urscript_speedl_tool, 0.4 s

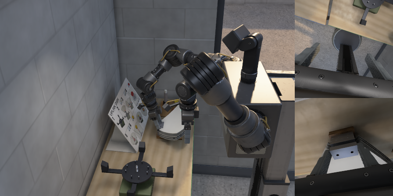R 26 1264 1679, 29 96 -4, 15 0 99, 64. L 131 881 1113, 0 100 0, 6 0 100, 110. Base. Camera 1351, -2 54 84, 100 3 0

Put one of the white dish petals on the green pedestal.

speedl(in_tool([-0.012, -0.002, -0.031, 0.00, 0.00, 0.00]), a=5) # right
rq_move(130) # right
speedl(in_tool([0.000, 0.000, 0.000, 0.00, 0.00, 0.00]), a=5) # left
rq_move(0) # left
set_base([0.000, 0.000, 0.000])
